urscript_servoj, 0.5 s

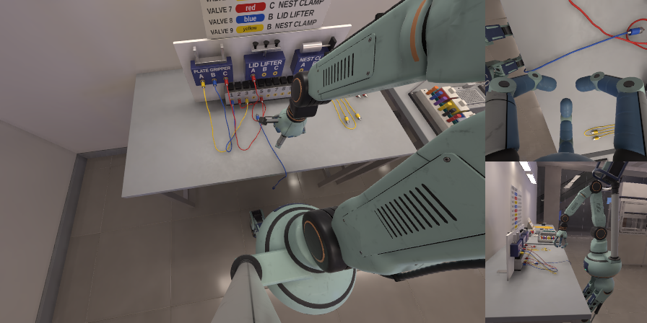R joints -1 -1 139 1 29 36, 311 7 139, 11 1 -99, 80 -60 8, 30, tips 0 -23 133, 20 12 133, -20 12 132. Torso joints 285. Base. Head -9 68. Camera 28 201 661, 37 -6 -93, -16 -99 0
servoj([-0.0117, -0.0228, 2.4279, 0.0238, 0.5000, 0.6324])
rq_move(201)
set_thumb([0.000, -0.023, 0.133])
set_index([0.020, 0.012, 0.133])
set_middle([-0.020, 0.012, 0.132])
set_torso([0.285])
set_base([0.000, 0.000, 0.0000])
set_head([-0.1602, 1.1890])

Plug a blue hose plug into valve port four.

servoj([-0.0394, 0.1923, 2.3878, -0.0704, 0.5969, 0.4085])
rq_move(202)
set_index([0.020, 0.011, 0.133])
